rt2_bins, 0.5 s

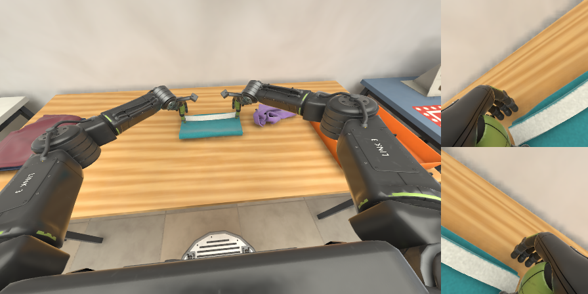R 701 -139 40, 9 9 -99, 100 -1 9, 56, tips 15 12 125, 21 82 125, 4 83 126, -13 82 122, -27 83 109. L 694 121 38, 9 -7 -99, -100 1 -9, 55, tips 15 -12 125, 21 -81 125, 4 -82 125, -13 -82 122, -26 -83 111. Base. Head -5 52. Camera 99 -7 526, 61 -5 -79, -9 -100 0

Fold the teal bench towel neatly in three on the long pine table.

0 129 128 123 128 134 128 134 128 132 128 128 126 128 128 126 128 128 127 128 128 127 128 128 128 123 127 134 128 150 128 124 128 128 131 128 128 131 128 128 129 128 128 130 128 128 128 128 128 128
